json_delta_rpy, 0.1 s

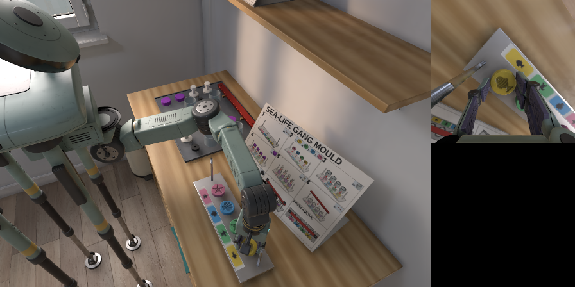R 536 -473 52, 0 0 -100, -70 71 0, 49. Base. Camera 308 -754 853, 27 64 -72, 92 -40 -1

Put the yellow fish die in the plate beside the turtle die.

{"arm": {"position": {"x": 0.3, "y": -0.3, "z": -0.6}, "rotation": {"roll": 0.0, "pitch": 0.0, "yaw": -0.5}, "grip": 0.36}}
